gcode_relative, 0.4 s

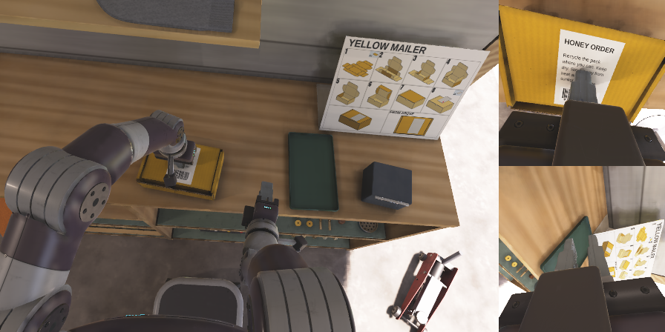R 437 -188 160, 85 -10 -52, 52 -7 85, 20. L 528 45 78, 7 -1 -100, -12 -99 0, 0. Base. Camera 226 -101 844, 37 -6 -93, 5 -100 8

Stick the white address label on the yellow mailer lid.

T1 G91 G1 X0.2 Y0.0 Z-0.3
T2 G91 G1 X-0.3 Y-0.3 Z3.6
